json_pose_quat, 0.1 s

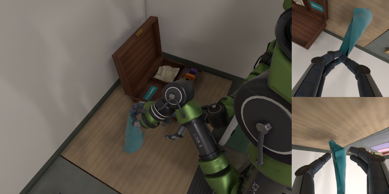R 329 35 173, 53 52 -67, -70 71 0, 45, tips 0 -32 145, 12 30 146, -12 32 147. L 431 124 353, 70 -19 -69, -11 93 -36, 0, tips 0 5 147, 12 -5 147, -12 -5 149. Base. Camera 173 450 983, 32 -52 -79, -87 -49 -3
{"right": {"position": [0.329, 0.035, 0.173], "rotation": [0.377, -0.348, 0.844, 0.155], "gripper": 0.045, "thumb": [0.000, -0.032, 0.145], "index": [0.012, 0.030, 0.146], "middle": [-0.012, 0.032, 0.147]}, "left": {"position": [0.431, 0.124, 0.353], "rotation": [0.363, -0.118, 0.912, -0.150], "gripper": 0.000, "thumb": [0.000, 0.005, 0.147], "index": [0.012, -0.005, 0.147], "middle": [-0.012, -0.005, 0.149]}, "base": [0.000, 0.000, 0.000]}

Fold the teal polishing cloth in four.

{"right": {"index": [0.012, 0.031, 0.146], "middle": [-0.012, 0.031, 0.147]}, "left": {"position": [0.431, 0.122, 0.354], "rotation": [0.337, -0.047, 0.934, -0.109], "thumb": [0.000, -0.002, 0.144], "index": [0.012, -0.001, 0.145], "middle": [-0.012, 0.003, 0.145]}}
